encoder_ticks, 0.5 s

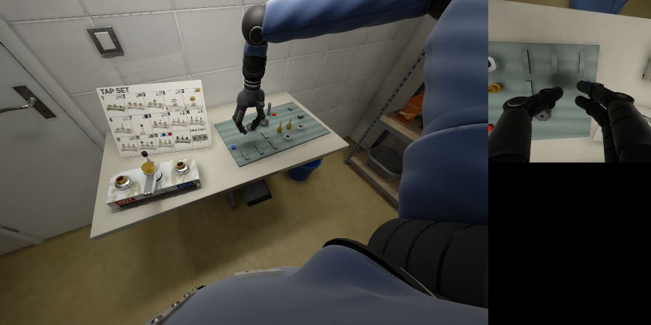R joints 117 42 -115 114 -73 18 63, 695 -210 124, -3 7 -100, -12 99 8, 22, tips 0 -23 176, 15 21 178, -15 21 178. Torso joints 578. Base. Camera 130 -27 590, 62 -18 -77, -28 -96 0
3383,2526,734,3347,1223,2256,2769,22,0,-23,176,15,21,178,-15,21,178,578,0,0,2048

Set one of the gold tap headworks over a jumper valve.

3401,2610,671,3248,1194,2258,2553,22,0,-23,176,15,22,178,-15,21,178,579,0,0,2048
